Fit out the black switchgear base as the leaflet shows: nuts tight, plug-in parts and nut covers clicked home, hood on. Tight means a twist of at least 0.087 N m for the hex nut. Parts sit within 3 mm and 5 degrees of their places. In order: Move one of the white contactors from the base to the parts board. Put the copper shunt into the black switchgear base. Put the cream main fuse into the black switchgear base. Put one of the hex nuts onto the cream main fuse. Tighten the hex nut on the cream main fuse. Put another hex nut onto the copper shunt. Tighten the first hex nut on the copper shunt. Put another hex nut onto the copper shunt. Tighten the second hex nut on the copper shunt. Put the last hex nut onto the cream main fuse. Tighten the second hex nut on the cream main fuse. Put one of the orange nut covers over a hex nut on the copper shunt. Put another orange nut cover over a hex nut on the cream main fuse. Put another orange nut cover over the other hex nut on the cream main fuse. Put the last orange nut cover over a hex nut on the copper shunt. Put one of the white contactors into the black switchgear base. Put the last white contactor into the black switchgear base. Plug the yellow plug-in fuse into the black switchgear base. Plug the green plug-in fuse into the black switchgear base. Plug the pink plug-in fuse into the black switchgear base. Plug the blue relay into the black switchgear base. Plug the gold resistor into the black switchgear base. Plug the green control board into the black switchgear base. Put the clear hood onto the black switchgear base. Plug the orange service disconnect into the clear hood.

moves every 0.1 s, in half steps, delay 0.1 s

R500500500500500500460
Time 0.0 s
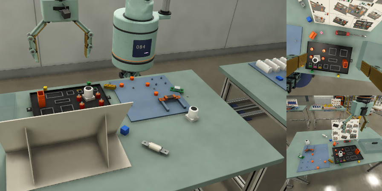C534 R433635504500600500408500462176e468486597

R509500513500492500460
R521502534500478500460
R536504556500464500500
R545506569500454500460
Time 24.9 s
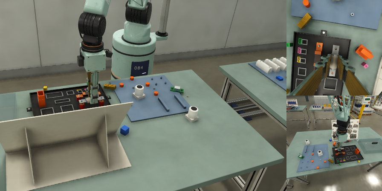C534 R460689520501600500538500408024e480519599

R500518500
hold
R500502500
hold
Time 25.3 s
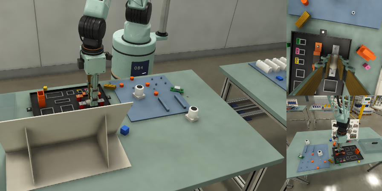C534 R460692520501600500538500408024e480520597

hold
R500502500500500500514
R500502500500500500510
hold
hold
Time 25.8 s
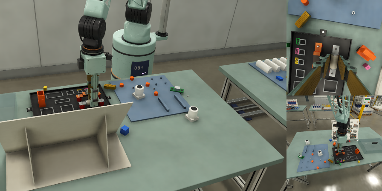C534 R460692520501600500538499408035e480520597

hold
hold
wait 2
R504470499
R513444501500504500500
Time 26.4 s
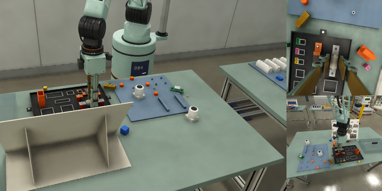C534 R460692520501600500538500408034e480520597

R532438505500518500500
R554464504500536500500
R574488505502548499500
R585504507502554499486
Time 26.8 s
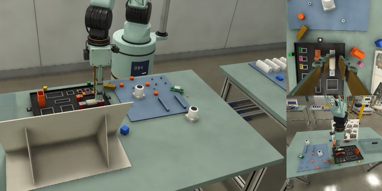C534 R468682521500600499522499402034e485514603

R591514508502556499500
R592514510502558499500
R591512508502558499500
R591514508501556497500
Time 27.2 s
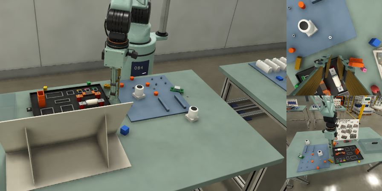C534 R486684523499600500481499402020e495513603

R589514507501556497500
R582516507501552497500
R559522505501538497500
R534526504499520496500
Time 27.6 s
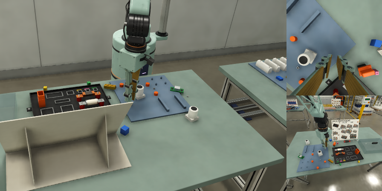C534 R504687524498600500446499416020e505513602

R511518502499508496500
hold
hold
R500500500
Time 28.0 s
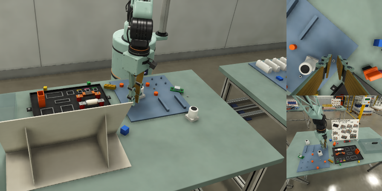C534 R506690525500600500441500419020e507515600

R500502500
R500514500
R500528500
R502532499
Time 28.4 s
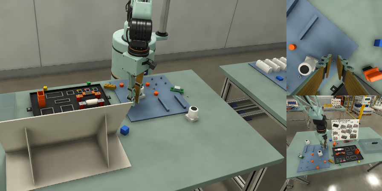C534 R506692525500600500441500419020e506515600

R500526500
R500512500
hold
R500504500500500500490
R500504500500500500490
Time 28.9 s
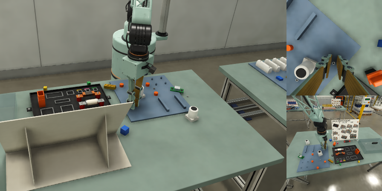C534 R507696524500600500441500419020e506518597

R500504500500500500490
R501502502500500500489
hold
hold
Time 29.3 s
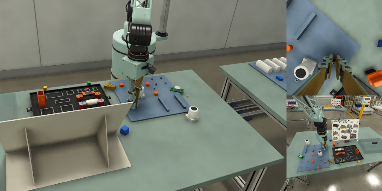C534 R506696524500600500441500419010e506518596

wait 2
R486478497500506500500
R468456495500516500500
R436450488499532498500
R409468480502548499500
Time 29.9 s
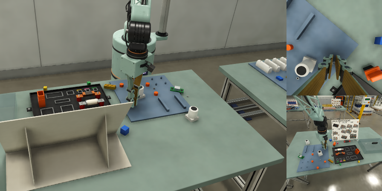C534 R505693524500600500439500421009e505516599

R394482476502556499500
R389482476501556502500
R390482478499556503500
R392482477501556504500
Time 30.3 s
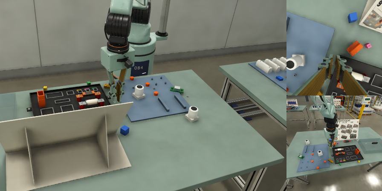C534 R484686520502600500413502450009e493516600

R392482477501556504500
R392482477501556504500
R396488479499556503500
R409498480499552503500
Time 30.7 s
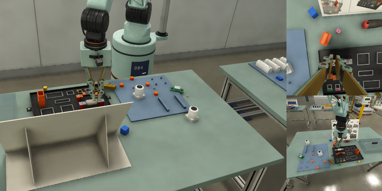C534 R462682515502600500401502488009e482518599

R439518486498534504500
R471530493
R492526498
hold
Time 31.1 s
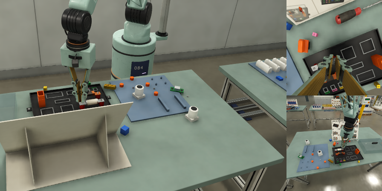C534 R448684512502600500401502513009e474522597

hold
hold
R502508499503500501500
R502516499
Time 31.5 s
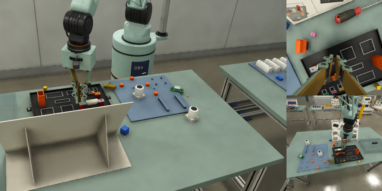C534 R448685512500600499401500513009e474522596

R502518499
R500512500
R500506500
hold
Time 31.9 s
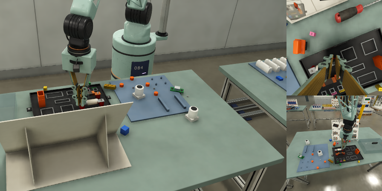C534 R448688512500600501401500513009e474524594

hold
R496504501500534500500
R492504503498568501500
R491504504498586501500
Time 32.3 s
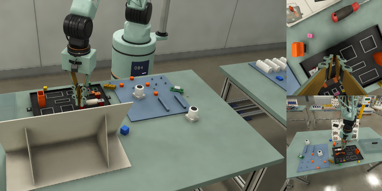C534 R447688512500600501404500528009e474524594

R492504506498588501500
R490504507500588500500
R493504507500588500500
R494504509501586502500
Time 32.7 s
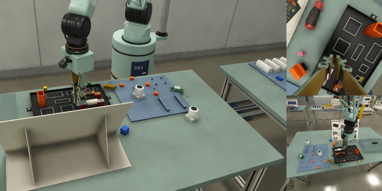C534 R446689513501600499438501579009e472523595

R496504508503586501500
R497504509502588499500
R500504510500588500500
R500502510501588502500
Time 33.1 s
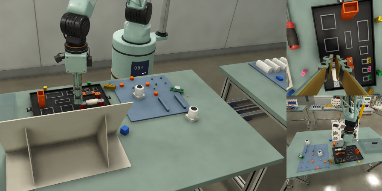C534 R445689515501600500496500600009e472523596

R501502509503586501500
R503504508502586499500
R503502508499570498514
R502502503500536500504
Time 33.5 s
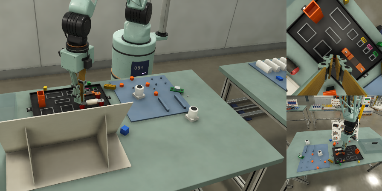C534 R445689518500600500553500585009e472522597

R500502500502510499500
hold
hold
hold
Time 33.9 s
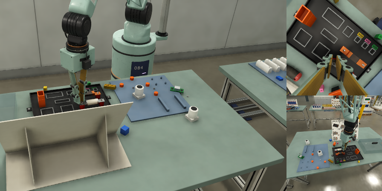C534 R445689518500600500561500579014e472522598

R499502498500482500500
R497502495500450500500
R496500491500424500500
R496500491500416500500
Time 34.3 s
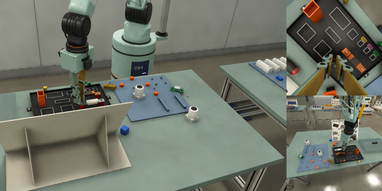C534 R445689517500600500541500591013e472522597

R498500489500414500500
R500502490500414500500
R502500489500414500500
R503500491498414501500
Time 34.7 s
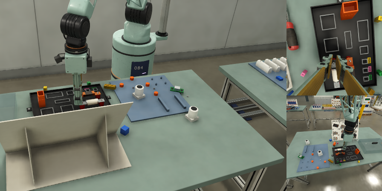C534 R445689515501600500481500598013e472523596

R506500491498414501500
R507500493500412500500
R507502493500412500500
R508502494500412500500
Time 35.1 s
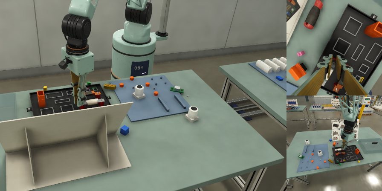C534 R446689513500600500427500568013e473524595

R511500495500412500500
R509500496500424500487
R505500497500454500500
R500500500499494498500
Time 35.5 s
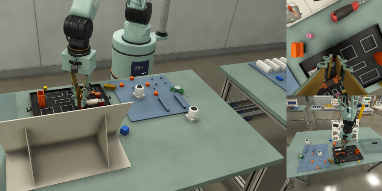C534 R448689512500600500401500517013e474524594

R496500501499540498500
R491500504499574498500
R489500505500588500500
R490500507501588502500
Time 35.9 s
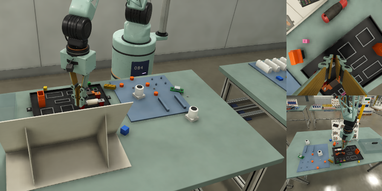C534 R447689512501600500412501548009e473524594

R491500508501588502500
R494500509501588502500
R494500509502588499500
R497500509503586501500
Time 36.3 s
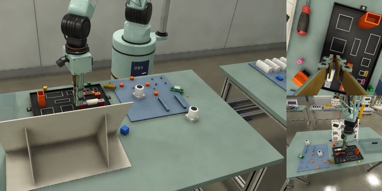C534 R445689514500600499458501591009e472523596

R498500511503584501500
R500500510501584502500
R502500511500584500500
R504500509501586497500
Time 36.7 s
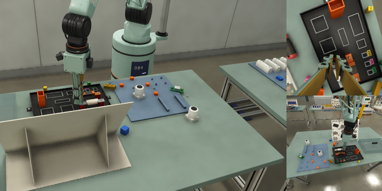C534 R445689516499600499517501598009e472522597

R504500509502578499514
R502500506502552499504
R501500502502524499500
hold
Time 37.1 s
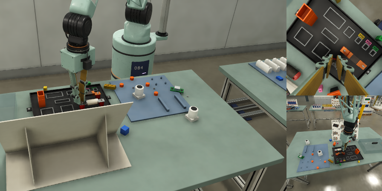C534 R445689518500600500560500580022e472522597

hold
R500500500500500500500
hold
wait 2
R498500497500466500500
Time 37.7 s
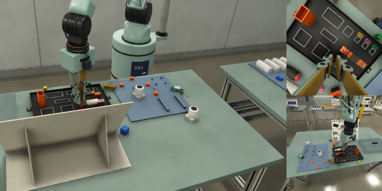C534 R445689518500600500561500579013e472522597

R497500492500432500500
R496500491500416500500
R498500489500414500500
R498500489500414500500
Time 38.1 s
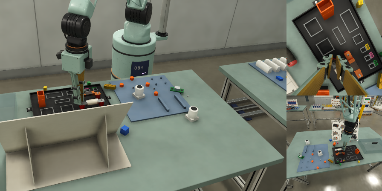C534 R445689516500600500520500598013e472522597

R502502489500414500500
R503500491500414500500
R505500489498414501500
R506500491500414500500
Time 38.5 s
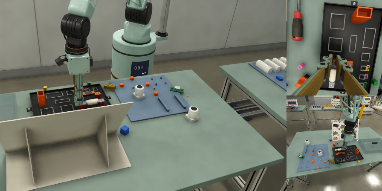C534 R445689514500600500458500591013e472524595

R507500493500412500500
R507500493500412500500
R508500494499412498500
R508500494499414498487
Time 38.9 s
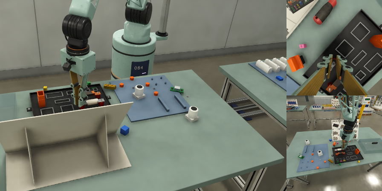C534 R446689513500600500417500555013e473524594

R508500497500438500500
R503500498498470501500
R498500501500518500500
R492500503500560500500
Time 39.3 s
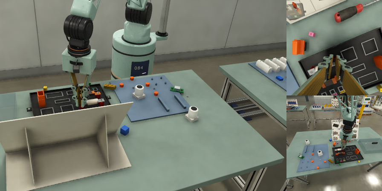C534 R448689512500600500401500515009e474524594

R491500504500584500500
R490500507500590500500
R491500508500590500500
R491500508501588502500
